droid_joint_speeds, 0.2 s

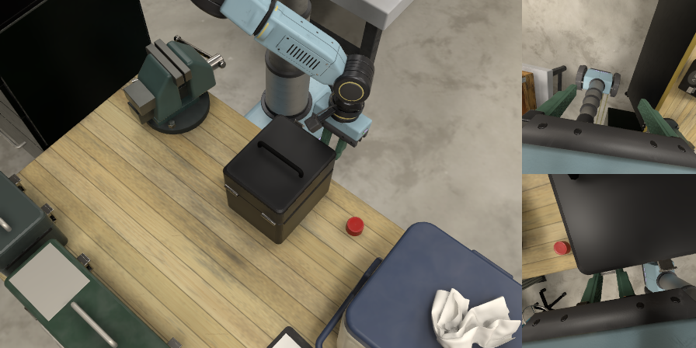R joints -42 132 22 95 -69 66 -65, 454 -437 127, 0 -17 -99, -100 0 0, 24. L joints 121 2 -87 84 -59 97 -96, 350 -68 317, 0 0 -100, 0 -100 0, 110. Torso joints 330. Camera 740 -990 1123, -32 36 -88, 76 65 -1

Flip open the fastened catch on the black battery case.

[0.03, 0.08, -0.05, 0.09, -0.11, -0.04, 0.16, 0.81, 0.00, 0.01, 0.00, 0.01, 0.00, 0.00, 0.00, 0.00, 0.000]
